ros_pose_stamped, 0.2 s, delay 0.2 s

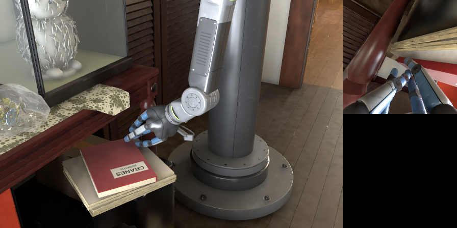R 144 -361 325, -54 -54 -64, 55 -81 22, 0, tips 0 23 136, 21 4 155, -1 31 157, -21 3 156. Camera 1012 -490 844, -86 23 -46, 26 97 -1
pose: {position: {x: 0.1436, y: -0.3611, z: 0.3253}, orientation: {x: 0.878, y: 0.221, z: -0.363, w: 0.219}}
gripper: {position: 0.0000}
thumb: {thumb_x: 0.0000, thumb_y: 0.0226, thumb_z: 0.1360}
index: {index_x: 0.0209, index_y: 0.0040, index_z: 0.1548}
middle: {middle_x: -0.0011, middle_y: 0.0306, middle_z: 0.1571}
ring: {ring_x: -0.0214, ring_y: 0.0027, ring_z: 0.1555}

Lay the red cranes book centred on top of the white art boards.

pose: {position: {x: 0.1400, y: -0.3679, z: 0.3254}, orientation: {x: 0.876, y: 0.220, z: -0.367, w: 0.223}}
thumb: {thumb_x: 0.0000, thumb_y: 0.0281, thumb_z: 0.1324}
index: {index_x: 0.0199, index_y: 0.0050, index_z: 0.1548}
middle: {middle_x: -0.0010, middle_y: 0.0246, middle_z: 0.1560}
ring: {ring_x: -0.0206, ring_y: 0.0027, ring_z: 0.1553}
